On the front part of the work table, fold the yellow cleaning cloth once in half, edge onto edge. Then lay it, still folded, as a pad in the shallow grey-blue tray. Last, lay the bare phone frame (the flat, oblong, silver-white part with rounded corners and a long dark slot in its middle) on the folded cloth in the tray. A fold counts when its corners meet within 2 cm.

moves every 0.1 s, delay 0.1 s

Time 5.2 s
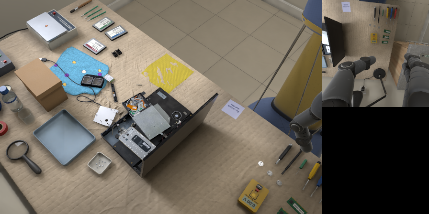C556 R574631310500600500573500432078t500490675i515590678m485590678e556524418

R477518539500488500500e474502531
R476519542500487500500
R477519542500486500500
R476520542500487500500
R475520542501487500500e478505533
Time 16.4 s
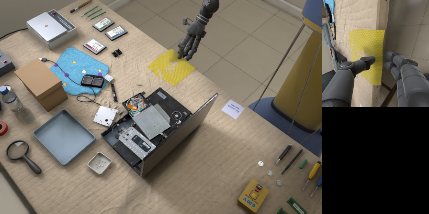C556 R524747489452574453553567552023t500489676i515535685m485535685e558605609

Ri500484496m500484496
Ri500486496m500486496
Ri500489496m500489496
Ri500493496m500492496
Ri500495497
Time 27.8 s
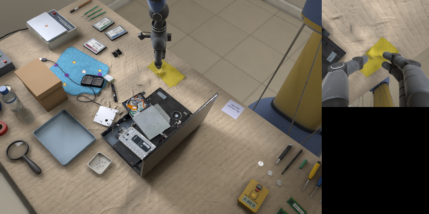C556 R496730466500600500503500600038t500469676i515529678m485529678e518601562

R501496506500482501500
R501495507500482500500
R502495506500482500500
R502495506500482500500
R501495506500481500500
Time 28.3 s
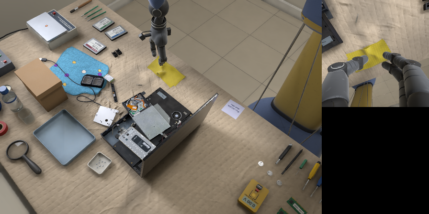C556 R496729469500600500470500595038t500469676i515529678m485529678e520602566

R501495506500482500500
R501495506500482500500
R501495506501482500500
R501496505501484500500
R501496504500486500500
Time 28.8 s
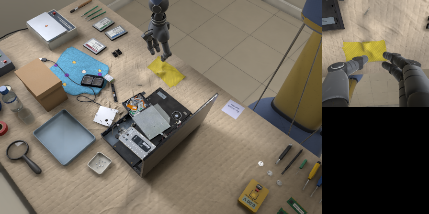C556 R496727473500600500440500580038t500469676i515529678m485529678e522602569

R501497504500489500500
R501497503500493500500
R501498501500496501500
hold
R502498500500500500500
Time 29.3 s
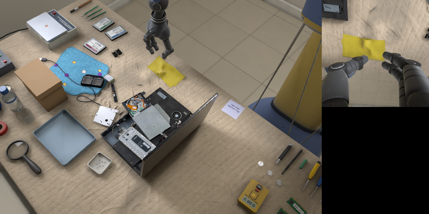C556 R496726474500600500427500568038t500469676i515529678m485529678e523602571

hold
hold
R503500494502500503500
R506501487505500505500
R510502480507500508500e480491462
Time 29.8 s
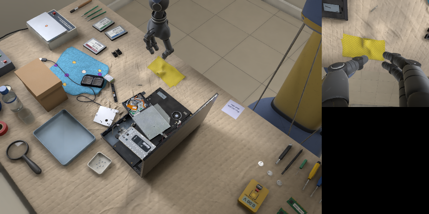C556 R496726474498600501427498568038t500469676i515529678m485529678e522602570

R512502477509500510500e476489453
R512502474510500511500e474491443
R514503473511500511500
R513503473510500511500
R512504475509500510500
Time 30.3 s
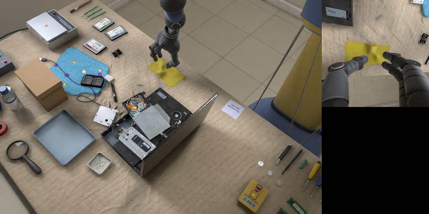C556 R500728462482597517429475566038t500469676i515529678m485529678e509598543

R511508480508500508500e485496433
R508510484507500507500e489492438
R505513491e494496460
R503513497
R502508501
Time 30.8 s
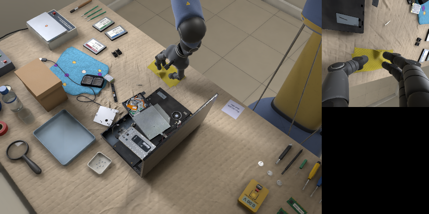C556 R504733453469591529434458562038t500469676i515529678m485529678e502595511

hold
hold
R501498500
hold
R501500500
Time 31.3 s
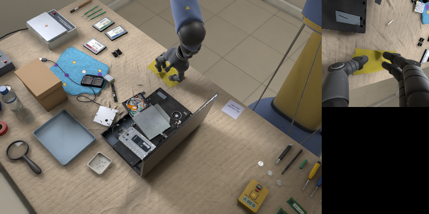C556 R504736453469591528433458562038t500469676i515529678m485529678e502596510

R502502500
R502503500
R501502500
R501502500
R502503500
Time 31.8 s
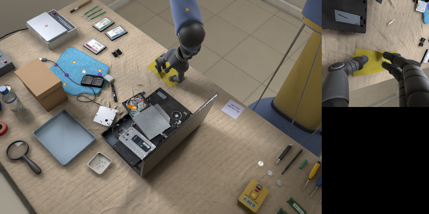C556 R504737453469591529433458562038t500469676i515529678m485529678e502597510

R502503500
R501502500
R501502500
R501503500
R501503500
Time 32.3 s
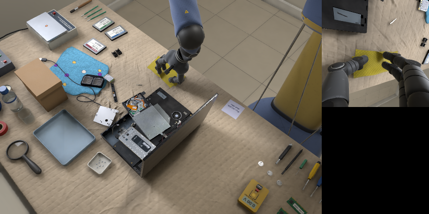C556 R504740453469591529433458562038t500469676i515529678m485529678e502598509

R501502500
R501502500
R501498500
hold
Rt500499501
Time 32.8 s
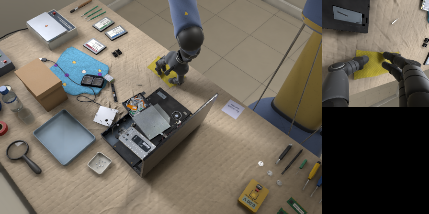C556 R504741453469591528433458562037t500470676i515529678m485529678e502599509

hold
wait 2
R502499500
R505499502
R509499503
R510499504
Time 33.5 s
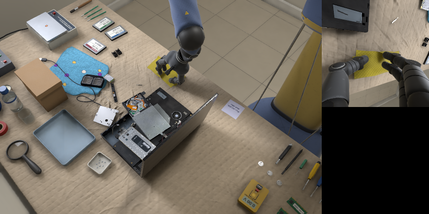C556 R505741453469591528433458562037t500470677i515529678m485529678e502599509

R510499504
hold
hold
hold
R501487501
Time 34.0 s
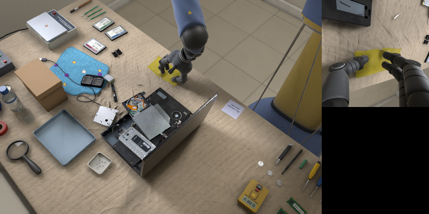C556 R508741454469591528433458562037t500470677i515529678m485529678e502600510

R499476503499500499500
R495475510496500496500e506481540
R490480519493500492500e512486562
R486484524491500490500e518490577
R484488526489500489500e523493578
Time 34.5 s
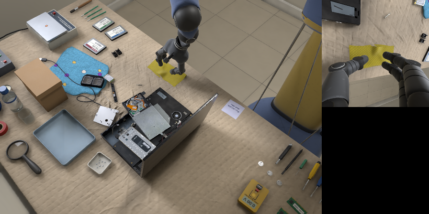C556 R505732460477595522430468564038t500469677i515529678m485529678e504593525

R484488524489500488500e527500577
R485489524489500488500e530514574
R487491522490500490500e529522564
R489491518492500492500e523517546
R493494513495500494500e515512528
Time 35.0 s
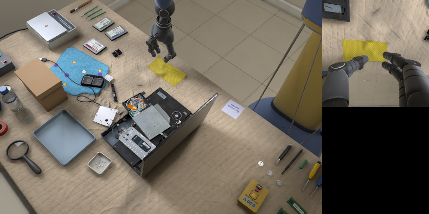C556 R497727472496600503427495568038t500469677i515529678m485529678e518596562

R497496506
hold
hold
R498506503499501500500
R496514506499501499500
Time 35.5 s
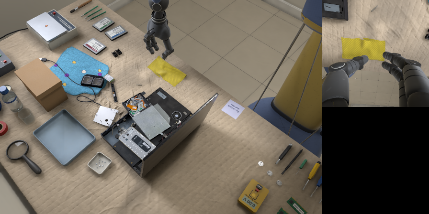C556 R496726474500600500427500568038t500469677i515529678m485529678e522599570

R495519507499501499500
R496519505499500499500
R498518504499500499500
R500516502
R501514501
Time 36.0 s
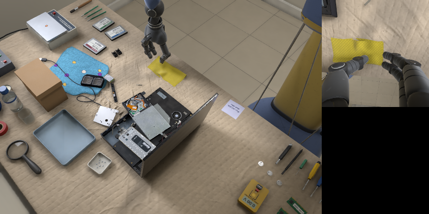C556 R493737477503600499427503569038t500469677i515529678m485529678e522601569

R502511500
R502506500
hold
hold
Re502504503
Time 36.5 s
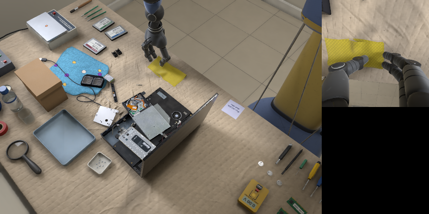C556 R493742477502600498427503569038t500469677i515529678m485529678e521602568

hold
hold
hold
R501499500
R501501500
R501502500
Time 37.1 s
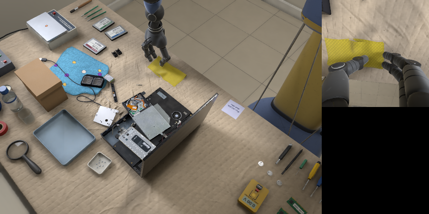C556 R493742477502600498427503569038t500469677i515529678m485529678e521603568

R501502500
R501502500
R501502500
R501502500
R501502500
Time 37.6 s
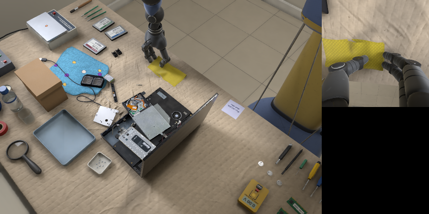C556 R493744477502600498427503569038t500469677i515529678m485529678e521603567

R502502500
R501498500
hold
hold
hold
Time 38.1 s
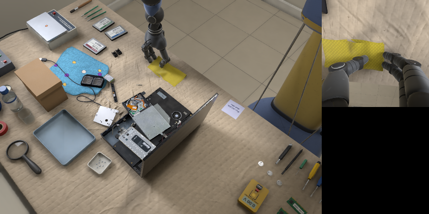C556 R493744477502600498427503569038t500469677i515529678m485529678e520603567

R502498500
hold
hold
R502500500
R502501500
R501501500
R501502500
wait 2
R502501500
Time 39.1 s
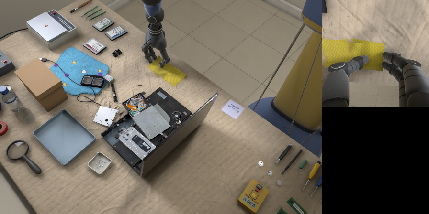C556 R493744477502600499427502569037t500469677i515529678m485529678e520603567

R502501500500500500500t500501500
R502501500500500501500
hold
R502500500
hold
Rm500500501
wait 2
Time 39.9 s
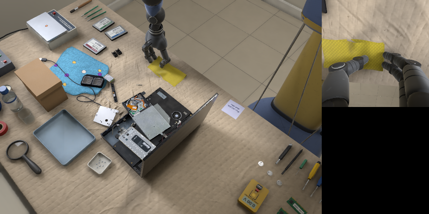C556 R493744477501600499427501569037t500470677i515529678m485529678e520603567

Rt500506499i500495500m500495500
R503501499t500506500
R504501498t500505500i500495500m500495500
R504500497t500505500i500495500m500495500
R504500497t500505500i500495500m500495500
R504501497t500505500i500495500m500495500
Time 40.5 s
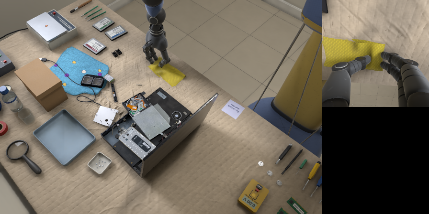C556 R494744476501600499427501569024t500477676i515523678m485525678e520603567

R505501498t500505500i500495500m500495500
R504500498t500505500i500495500m500495500
R504501498t500504500i500495500m500495500
R504501497t500505500i500495500m500495500
R504500497t500504500i500495500m500495500
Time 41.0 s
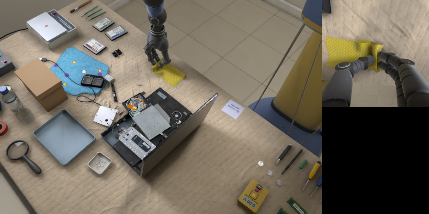C556 R495744475501600499427502569010t500484676i515515678m485518678e520604566

R504500498500500499500t500504500i500495500m500495500
R504501498t500504500i500495500m500495500
R504500497t500504500i500495500m500495500
R504500498t500504500i500495500m500495500
Rt500504501i500494500m500495500
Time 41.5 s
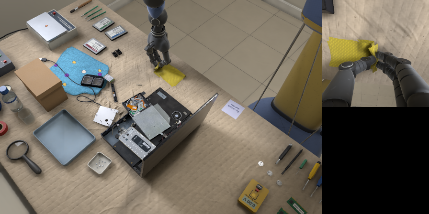C556 R496744474502600499427502569000t500490676i515509678m485511678e519604565

R503501499t500505500m500494499
Rt500500499i500498499m500493499
R502502499500500500500t500502499i500496498m500496499
Rt500506498i500493498m500495498
Rt500510497i500491497m500494497
Rt500512495i500489496m500492496
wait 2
R502494499
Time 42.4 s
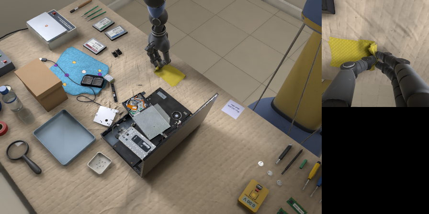C556 R496744474502600498428502569000t500491677i515509679m485509679e519604565

R504489498
R505484496
R507482496
R508479494
R509477493
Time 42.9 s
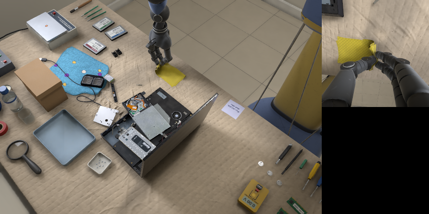C556 R498738472502600498428502569000t500491677i515508679m485509679e520603567

R510475490
R512474489
R511472486
R508470484500500500500
R503468482e495488491
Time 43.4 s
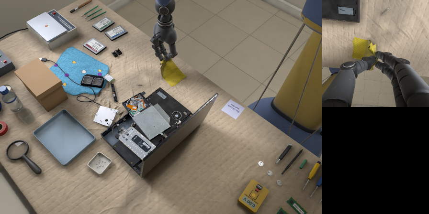C556 R503725466501600498428502569000t500491677i515508679m485509679e520600567

R498467481500500500500
R494467479500500501500
R492467479
R489468478499500501500
R487472476
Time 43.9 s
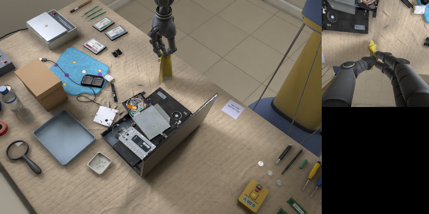C556 R500708456500600497428502569000t500491677i515508679m485509679e517595561

R481480473499499501500
R474488469e487490469
R469494465499500502500e487489466
R467496464e487491464
R466497464499500502500e488494464
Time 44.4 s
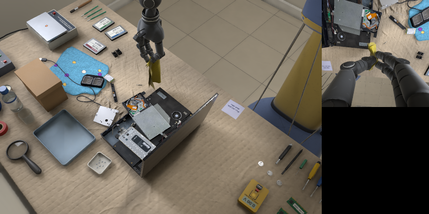C556 R486701440498600495427502569000t500491677i515508679m485509679e511589547

R466497465499500502500
R466498465498500503500
R465497464
R465498464499500503500
R465498463499499503500e492499457
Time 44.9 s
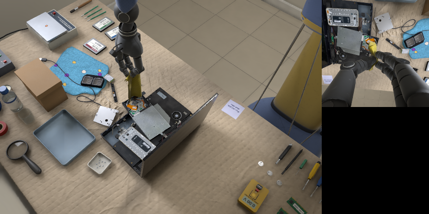C556 R467700421496600494427502568000t500491677i515508679m485509679e506586527

R466498464498499503500e494498459
R466498464
R466498465498500503500
R465497464
R465498464499500503500
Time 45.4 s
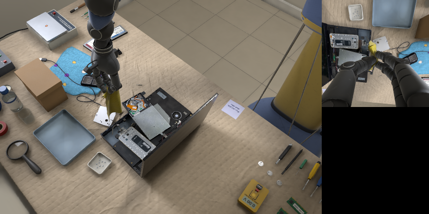C556 R448700402494599492426501568000t500491677i515508679m485509679e502585504

R465498464499500503500
R466499465
R467501465498500503500
R471505467
R473506472
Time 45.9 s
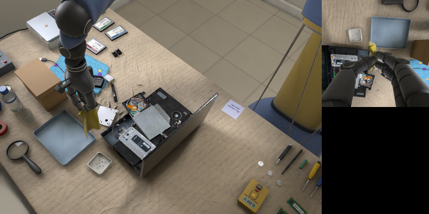C556 R429700383492599490426501568000t500491677i515508679m485509679e503588477

R477507476
R481506480
R486505483
R490503487
R495501494
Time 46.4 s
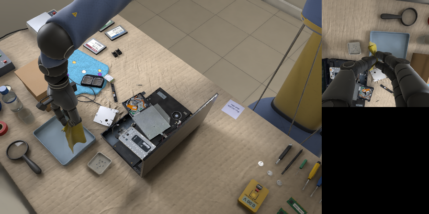C556 R417704371491599490426501567000t500491677i515508679m485509679e508595452

hold
hold
hold
R503499501
hold
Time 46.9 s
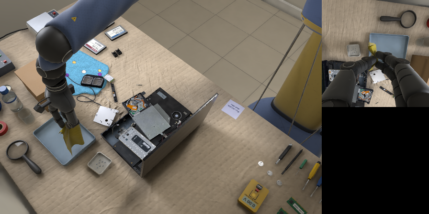C556 R416704370490599490426500567000t500491677i515508679m485509679e510597447

hold
hold
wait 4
R503497501
hold
hold
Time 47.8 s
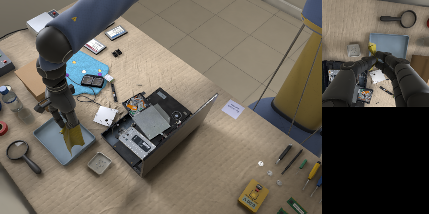C556 R416705370490599490426500568000t500491677i515508679m485509679e510597448

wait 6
R502498501
hold
Re505514487
hold
hold
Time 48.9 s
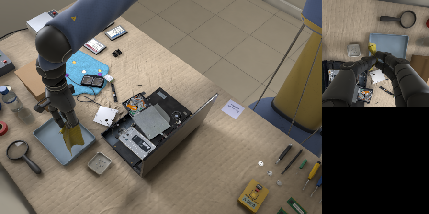C556 R416704370490599489426500567000t500491677i515508679m485509679e510598447

hold
hold
hold
hold
R503497501
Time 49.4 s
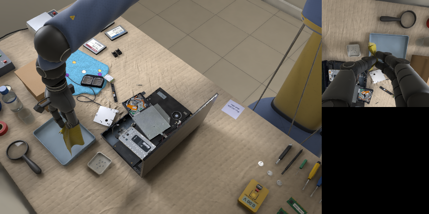C556 R416704370490599490426500568000t500491677i515508679m485509679e510598447

hold
hold
Re504503489
Re504497490
R503498500e503494490
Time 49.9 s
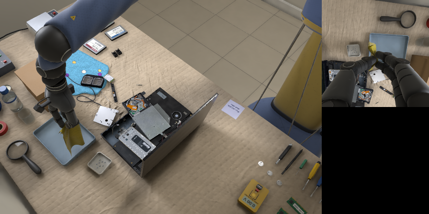C556 R416704370490599490426500568000t500491677i515508679m485509679e510598448

Re504493490
Re504494490
Re503496491
Re503496492
Re504495491
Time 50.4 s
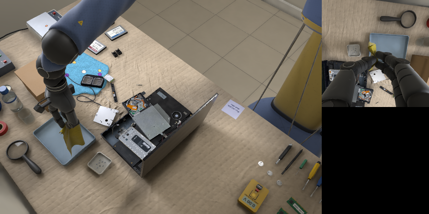C556 R416704370490599490426500568000t500491677i515508679m485509679e510590447

hold
hold
hold
hold
R502498501
